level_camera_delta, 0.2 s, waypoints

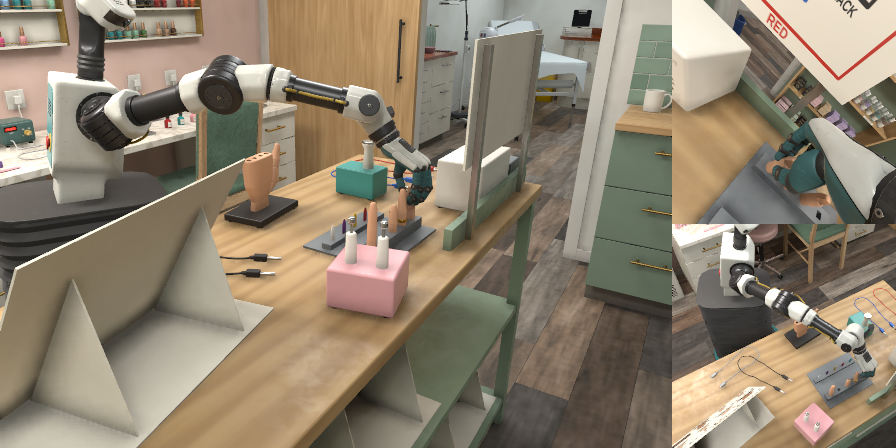R 174 419 1202, 0 100 0, 93 0 -36, 9, tips 16 34 124, 21 55 125, 4 60 126, -13 51 122, -28 53 109. Base. Camera 503, 0 38 93, 100 -1 0

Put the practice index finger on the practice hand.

R500485500500500500491t501514495i499493497m501491497r500500500l500500500 B500500500
